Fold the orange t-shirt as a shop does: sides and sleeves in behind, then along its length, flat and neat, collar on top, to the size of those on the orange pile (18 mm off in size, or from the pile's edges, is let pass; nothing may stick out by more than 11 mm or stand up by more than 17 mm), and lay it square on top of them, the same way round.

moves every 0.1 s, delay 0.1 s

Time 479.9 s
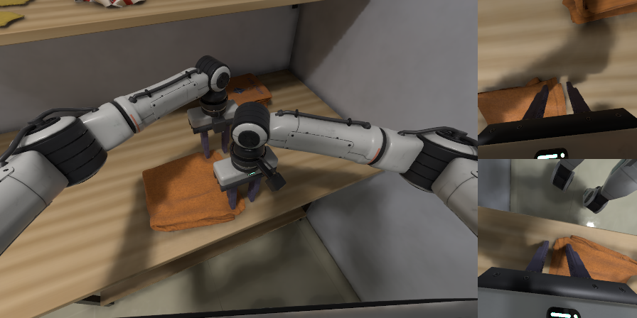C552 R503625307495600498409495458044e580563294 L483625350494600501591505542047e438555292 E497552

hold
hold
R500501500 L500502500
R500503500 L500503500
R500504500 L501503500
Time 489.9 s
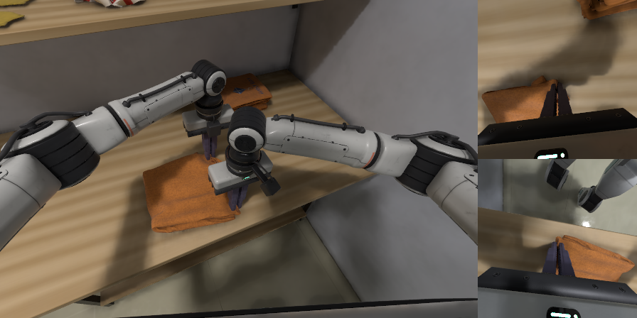C552 R498626305491600496410490458006e578565293 L478626348490599499590509542005e435556292 E497552

R500500499500500500495 L500499500
hold
R500501500
hold
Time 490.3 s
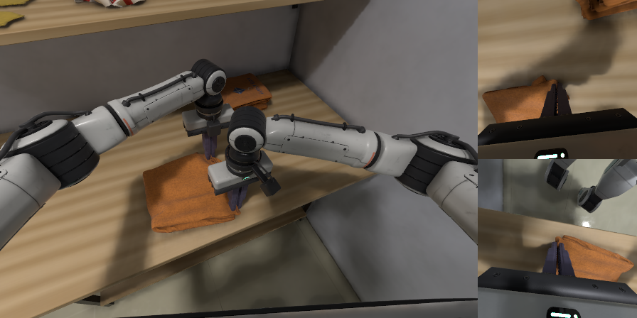C552 R498626305491599496410490458004e578565293 L478626347490599499590509542003e435556292 E497552

hold
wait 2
R498495499501500500500 L499496499501500500500
R497490499503500500500 L497491498502500501500
R495487498504500500500 L495487498503500501500
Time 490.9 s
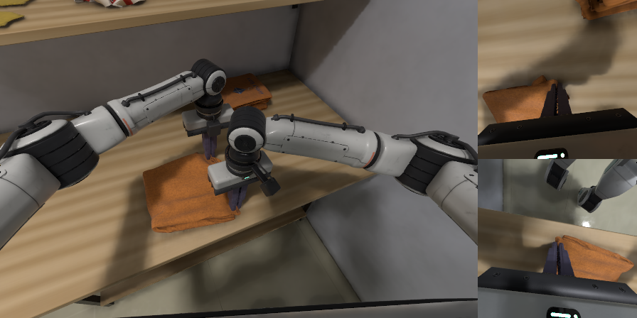C552 R498625304491600496410490458004e578565293 L478625347490599500590509542003e434556292 E497552

R494486498504500500500 L493486497503500500500
R492485497504500500500 L492485497504500500500
R491484496505500500500 L491485496504500500500
R490483495505501500500 L489484495504500500500
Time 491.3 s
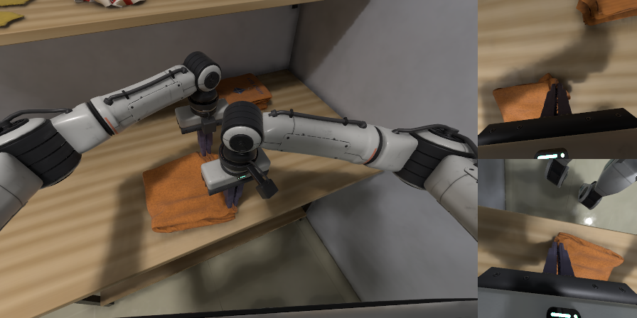C552 R496619303491600503410493457004e576562295 L475619346489599506590507543003e427555291 E497552

R488483494505501500500 L488483494505500500500
R485484494505500500500 L486483493505500500500
R484484493506500499500 L484484492505500500500
R483485492506500499500 L483485492505500499500
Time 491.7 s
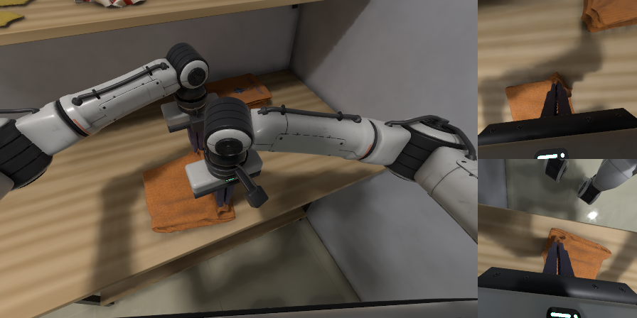C552 R490612301491599511409496458004e570559297 L470611344489599513590504543003e418554289 E497552

R482486492506500500500 L482487492505500499500
R481488492504500500500e478487504 L482489492503500500500
R481490491502500500500e480481505 L482491491501500501500
R481492492e481485503 L481492491501500501500
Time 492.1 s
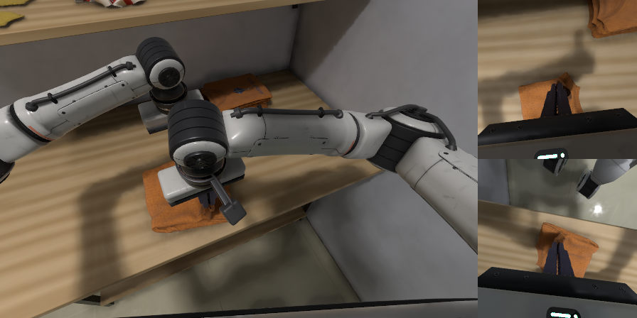C552 R482606297491598519409500458004e561555299 L462606340490597521590500543003e407553285 E497552

R481493492 L481493491
R482493492501500501500 L482494492
R482494492 L483495492500500500500
R483495492501499501500 L484495492501500501500
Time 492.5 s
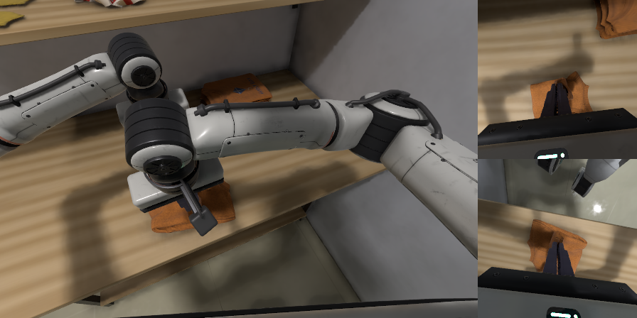C552 R474602294491598520409500458004e552550299 L454602336489597522590500543003e399551281 E497552

R485496493 L485497493
R487498494501500500500 L487498494
R489499495501500500500e489492499 L489499495500500500500
R493499497e494492500 L493499497
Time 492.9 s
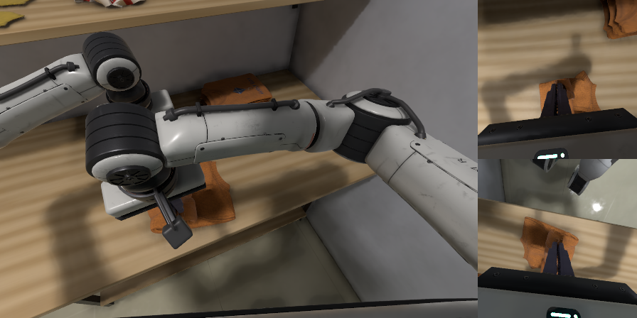C552 R467600291490597521409500458004e545549298 L447601333489597523590500543003e394551277 E497552

hold
hold
hold
hold
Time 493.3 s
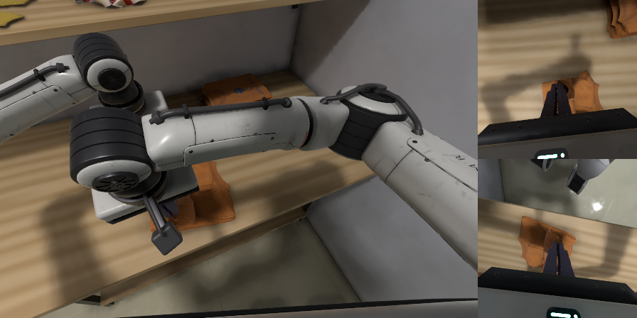C552 R466600290490597522409500457004e543547298 L446601332489597523590500543003e392551276 E497552

hold
R495500498500500501500 L495500498501500500500
R490500495 L490500495
R485499493500500501500 L486499493501500500500
R484499493500500502500 L484499492501500500500
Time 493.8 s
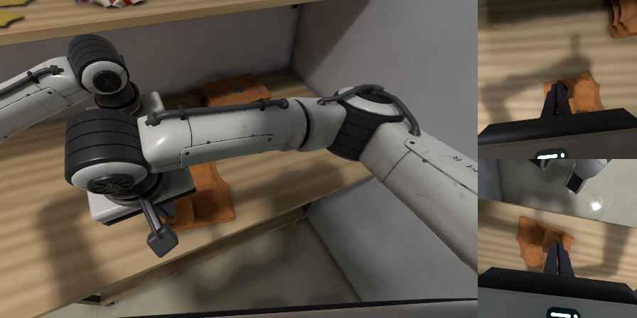C552 R463600289489597521410499457004e541547298 L443600331488596524590500543003e390550274 E497552

R483499493500500503500 L483499492501500501500
R483500493500500503500 L483499492501500501500
R485500493500500502500 L484499493501500501500
R488499494500500502500 L487500494501500500500
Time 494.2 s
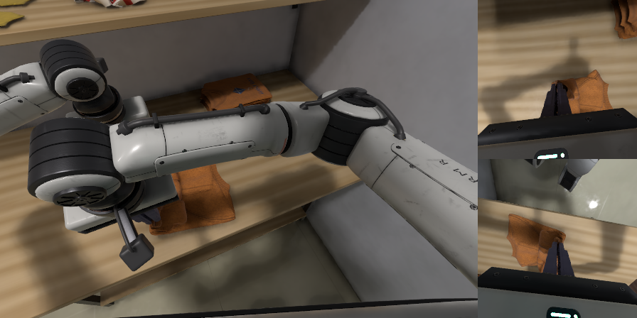C552 R456600286486597521409496458004e536547296 L436600328488596526590500543003e384550268 E497552

R493499497 L493500497
hold
hold
hold
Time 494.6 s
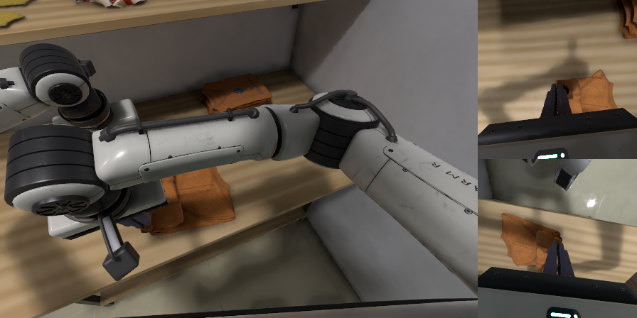C552 R453600284484596521409495458004e533547295 L433600326488596527590500543003e381549265 E497552

L501500500
R501500500 L502500500500501500500 B499500501
R501500501 L501500501 B499500502
L501500501 B500500504
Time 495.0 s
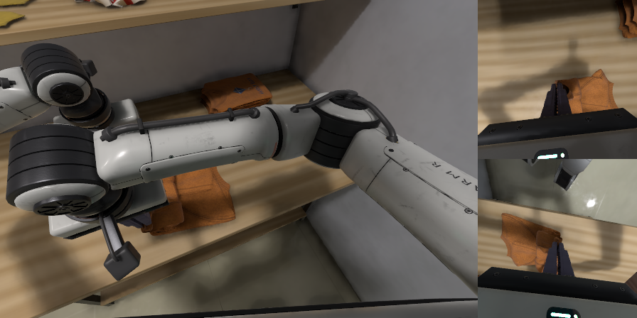C552 R453600284484596521409494458004e533547295 L433600326488596527591500542003e382549265 E497552

R501500501500501500500 L502500501 B500500505
R502501501 L503500502 B500500506
R503500501500501500500 L504500502500501500500 B500500507
R503500502 L505500503 B500500509
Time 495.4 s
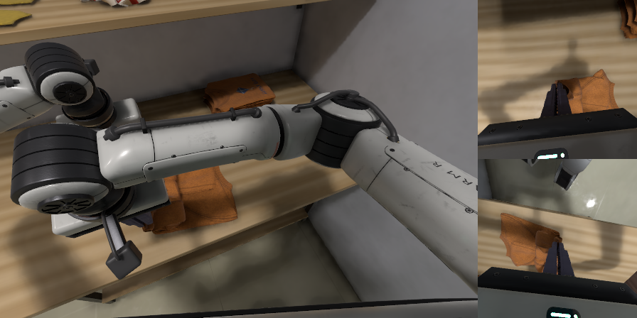C552 R454600285484596521409494459004e534547295 L434600327488596527591500542003e382550266 E497552

R504500503500501500500 L506500504501502500500 B500500510
R504500503500502500500 L507500504501502500500 B500500511
R505500503500502500500 L508500504500502500500 B500500512
R506500504500502499500 L509500505500502500500 B500500513
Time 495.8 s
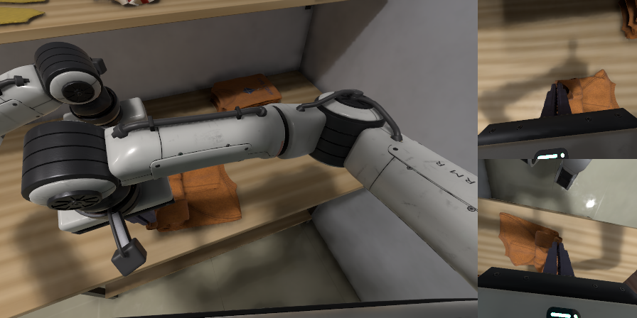C552 R455600286485596522408494461004e536547296 L437600329488595527592500539003e384550268 E497552

R507500504500502499500 L510500505500502500500 B500500514
R507500504500503500500 L511500506500503500500 B500500516
R508500504500503500500 L511500506500503500500 B500500517
R508500504500503500500 L513500506500503499500 B500500517
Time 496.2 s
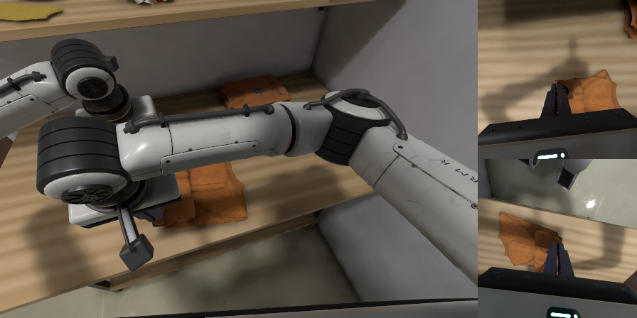C552 R458600288486596522407495465004e538548296 L441600331489596527593500536003e387550272 E497552

R509500505500503500500 L514500507500503499500 B500500518
R510500505500503500500 L515500507500503500500 B500500519
R510500505500503500500 L516500507501504500500 B500500520
R510500505500504500500 L517500507501504500500 B500500520
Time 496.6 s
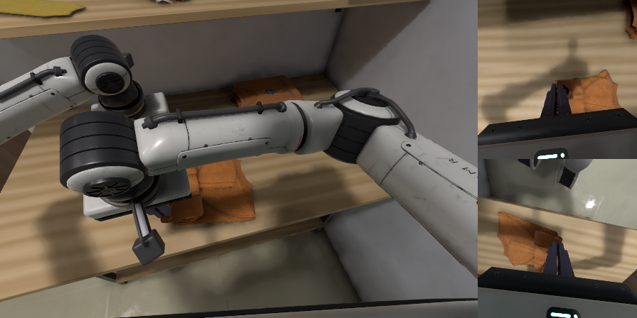C552 R462600290487596523405494469004e542548297 L448600334491596528595500531003e392551276 E497552

R511500505500504499500 L517500507500504500500 B500500521
R512500505500504499500 L518500507500504500500 B500500522
R512500505500504500500 L518499507500504500500 B500500522
R513500505500504500500 L519499506500504500500 B500500522
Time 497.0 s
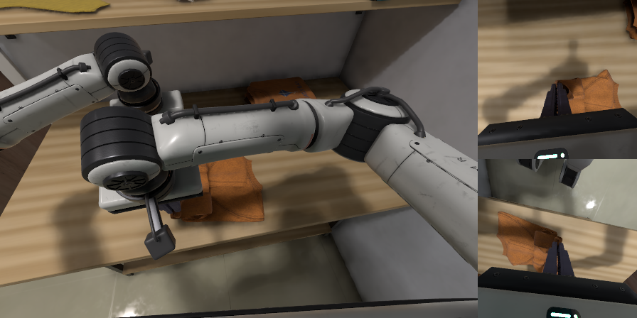C552 R467600292489597524403495475004e546548298 L456600337492596528597500525003e398551280 E497552

R513500505500504500500 L520500506500504499500e513498509 B500500523
R513500505500504500500 L520500507501505499500e514498509 B500500524
R513500504500505500500 L521500506501505500500e515498509 B500500524
R514500505500505499500 L522500506500505500500 B500500524
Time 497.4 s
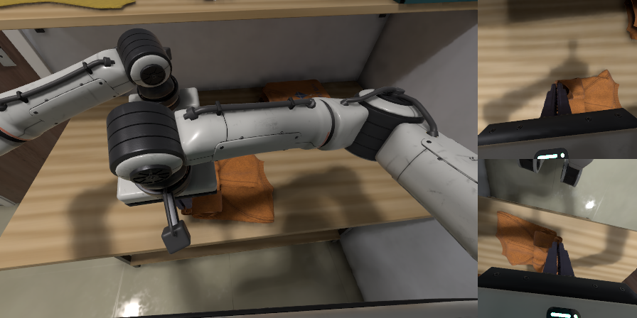C552 R473600294490596524402494481004e551549299 L464600340495596529598500518003e404550284 E497552

R515500505500504499500 L522500506500505500500 B500500525
R515500504500505500500 L522500505500504499500 B500500525
R515500503500505500500 L522500505500505499500 B500500525
R515500503500505500500 L523500505500505500500 B500500524
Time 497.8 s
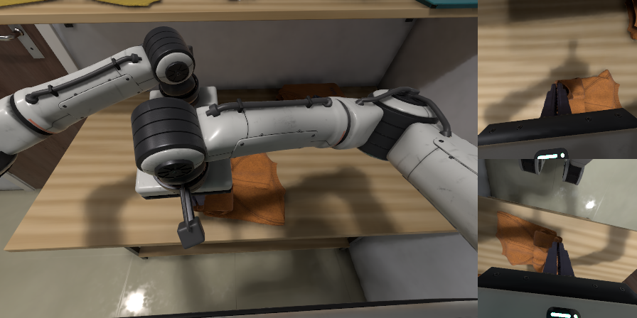C552 R480600296492596525401495489004e556549299 L474600342497596529599500512003e411550288 E497552

R515500504500505500500 L524500504501505500500 B500500524
R515500503500505500500 L524500503501505500500 B500500524
R515500503500504499500 L523500503500505500500 B500500524
R515500502500504499500 L522500503500505500500 B500500524
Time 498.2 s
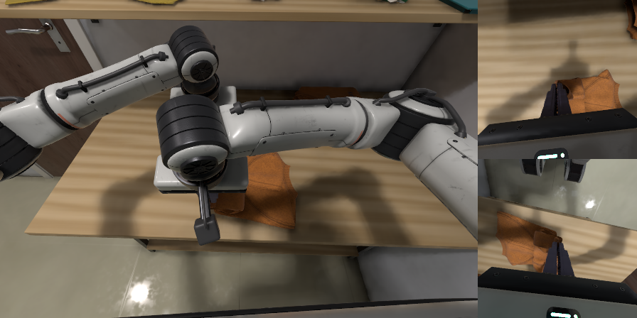C552 R486600297494596526400494497004e562550299 L484600344499596530600500504003e419549291 E497552

R515500502500505500500 L522500502500504499500 B500500524
R515500502500505500500 L522500502500504499500 B500500523
R515500502500505500500 L523499502500505500500 B500500523
R514500501500504500500 L523500501501505500500 B500500522
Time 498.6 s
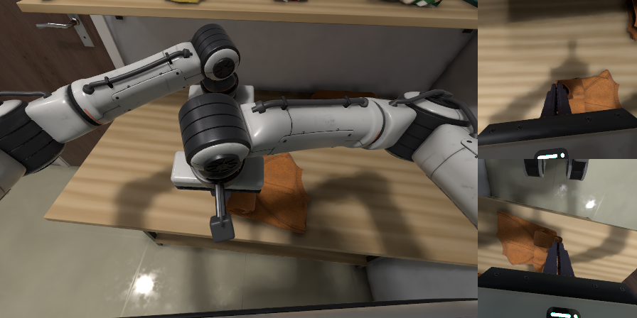C552 R493600298496596526400495504004e567550299 L494600345501596529600500497003e427549293 E497552

R514500501500504500500 L522500500501505500500 B500500522
R514500501500504499500 L521500500500504500500 B500500521
R514500500499504499500 L520500500500504499500 B500500520
R514500500500504500500 L520500500500504499500 B500500519
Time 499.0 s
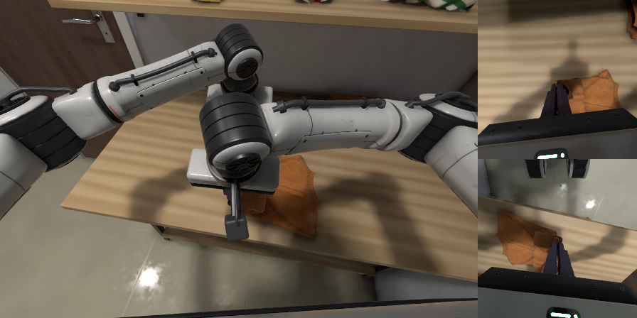C552 R499600299498596526401495510004e572551299 L504600345503596529599500490003e435548294 E497552

R513500500500504500500 L519500499500504500500 B500500519
R512500500500504500500 L519499499500504500500 B500500518
R511500500500504500500 L518500499500504500500 B500500517
R511500500500504500500 L517500499500504500500 B500500516
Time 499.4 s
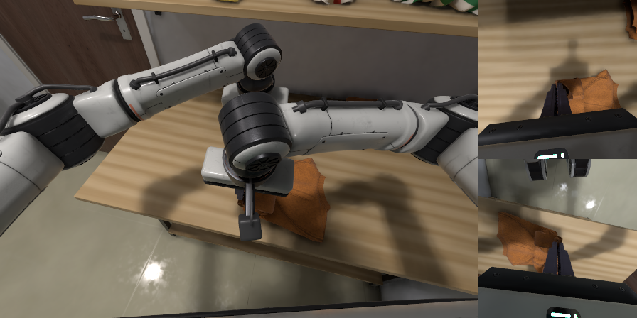C552 R505600299499596526402495517004e577551298 L512600345505596529599500484003e441547295 E497552

R511500499500503500500 L516500498501503500500 B500500515
R510500499500503499500 L515500498501503499500 B500500514
R509500499500503499500 L514500498500503499500 B500500513
R509500500500503500500 L513500499499503500500 B500500512
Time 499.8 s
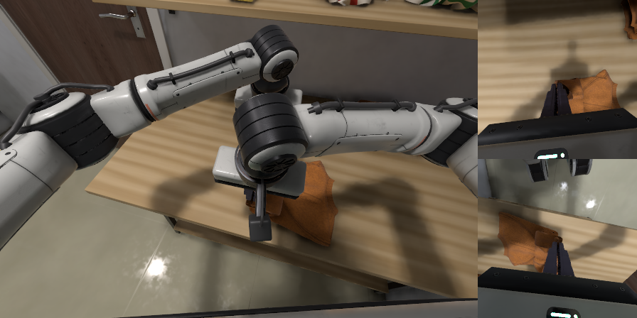C552 R509600298501596526403495522004e580551297 L519600344506595529598500479003e447547295 E497552

R509500500500503500500 L513500498500503500500 B500500511
R508500499500502500500 L512500498 B500500510
R506500498500502500500 L510500498500502500500 B500500508
R506500499 L509500499500502500500 B500500507
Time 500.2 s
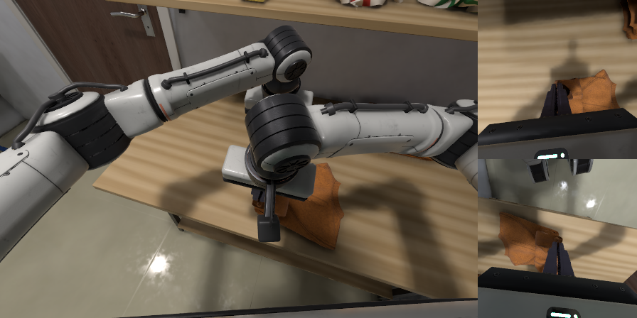C552 R513600298502596527403495525004e583551296 L524600343507596529597500475003e451546294 E497552

R506500500500501500500 L508500499500502500500 B500500506
R504500499500502500500 L507500499500502500500 B500500505
R503500499 L506500499 B500500503
R503500500 L505500499 B500500502
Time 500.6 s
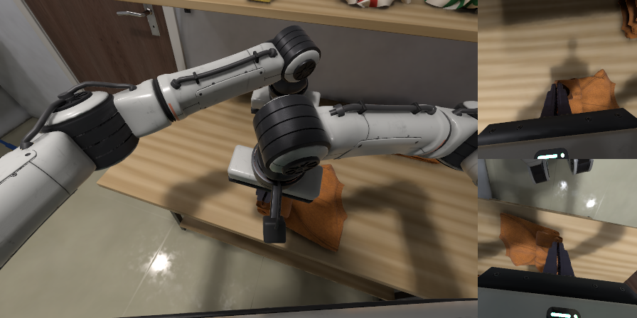C552 R515600298502596527404494528004e585551296 L528600343508596528596500472003e454546293 E497552

R503500500 L504499499500501500500
R502500499500501500500
L502500500
R501500500
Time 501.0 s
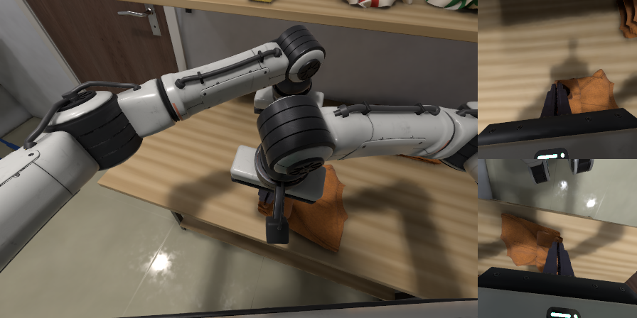C552 R516600298503596527405494529004e586552296 L529600342508596528596500471003e455546293 E497552

hold
hold
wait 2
R495500502 L495500502
R490501504499500500500e492493504 L490501503499500500500
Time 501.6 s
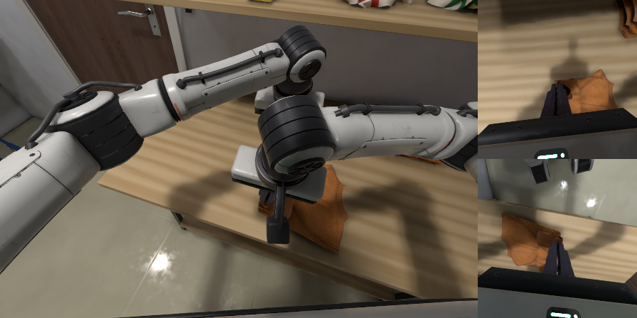C552 R516600298503596527405495529004e586552295 L530600342508596528596500471003e456546293 E497552

R486502505e489486506 L486502504
R485502505498500500500e489482507 L485502505498500500500
R483502505e488482507 L483503506498500501500
R482503506498499500500e487483506 L482503507498500501500
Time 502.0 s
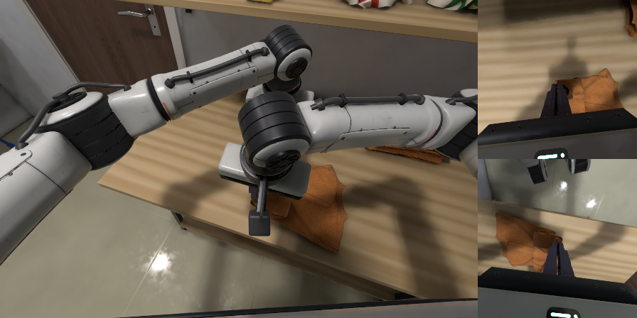C552 R511601300503597525405496529004e582546298 L524601344508596526596500471003e452546294 E497552

R481504507498499500500e485485505 L480504507
R479505507498500501500e484492504 L479505507498500500500
R478505507498500501500e482500503 L478506507498500501500
R478506508498500500500 L478507507498500501500
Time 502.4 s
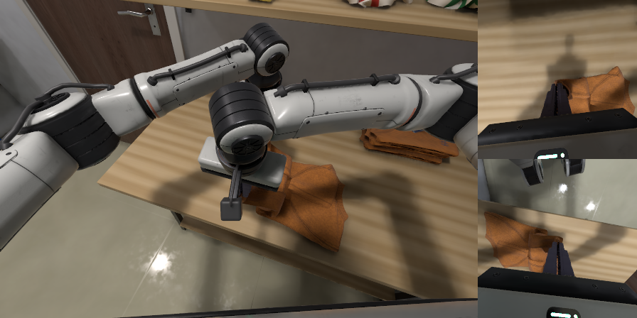C552 R503602303503598522404496529004e575540300 L516602347507597524596500471003e446547294 E497552

R477508508498500501500 L477508507498500501500
R476510507498499501500 L476509508498500500500
R477510508499499501500 L477511508498500500500
R477511508499500501500 L477512508498500501500
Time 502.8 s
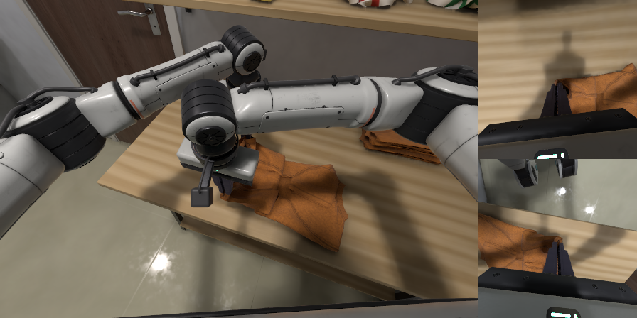C552 R492606306503598518404497529004e565542301 L505605350506598521596500471003e440549294 E497552

R477512507498500501500 L478512507498500501500
R478513507498500501500 L479513507498500501500
R479514507498500501500 L479514507498500501500
R481514507 L480514507498500500500
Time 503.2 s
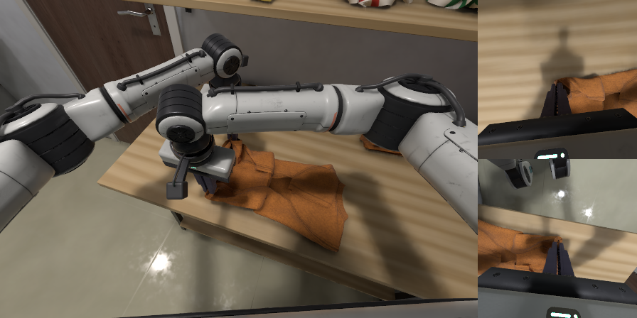C552 R482611309502599515404497529004e556545301 L496611354505598518596500471003e435551293 E497552

R482514506499500501500 L482514506498500500500
R482514506499500502500 L483514506498500501500
R484513506498500501500 L484513506
R485512505498499501500e486510495 L485512505499500501500
